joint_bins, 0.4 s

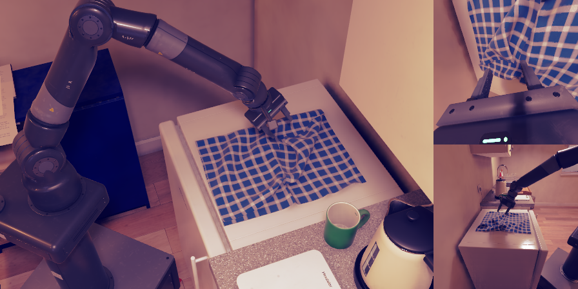R joints 34 29 -30 99 41 33 33, 437 -555 966, 34 -33 -88, -77 44 -47, 60. Camera -564 -896 2038, 59 33 -74, 44 -90 -5

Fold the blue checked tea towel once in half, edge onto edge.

128 118 127 151 144 113 143 139
